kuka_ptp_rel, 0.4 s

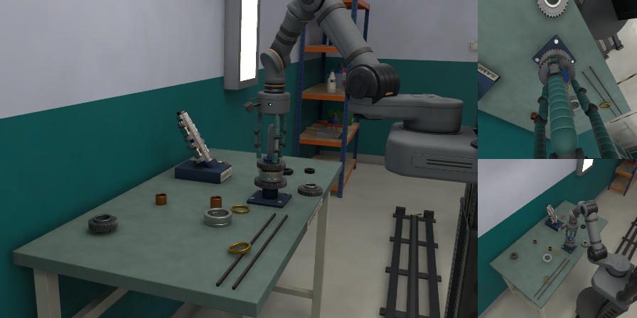R joints -17 48 34 113 -10 39 48, 509 -129 151, 0 -1 -100, -100 -3 0, 65. Torso joints 804. Base. Camera 116 1285 516, 32 -91 -25, -94 -34 2

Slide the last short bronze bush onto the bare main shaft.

PTP_REL {A1 0.29, A2 -0.36, A3 -1.86, A4 -0.03, A5 -0.56, A6 2.16, A7 -0.55}
